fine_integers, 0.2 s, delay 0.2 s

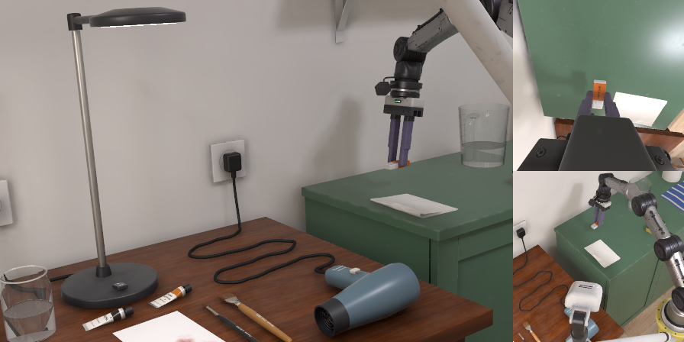R 592 -104 65, -1 17 -98, -100 -6 0, 21. Camera -466 920 399, 83 -51 -23, -54 -84 -5
59182,-10351,6546,-21982,20662,1920,2083

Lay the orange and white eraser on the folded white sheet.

53126,-7788,6684,-28423,11445,2435,0
